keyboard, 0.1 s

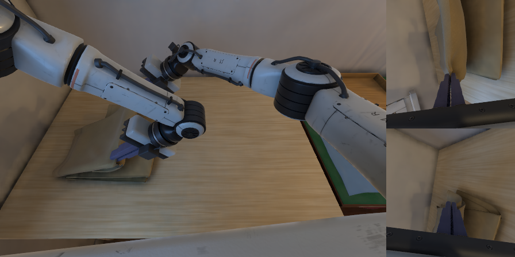R -210 431 463, -79 61 8, 61 79 4, 2. L -210 430 215, -79 61 0, 61 79 0, 4. Base. Head -6 54. Camera 1343, 0 81 58, 100 0 0

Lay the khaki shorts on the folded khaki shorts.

R> d5 f5 x1 L> d4 f5 x4
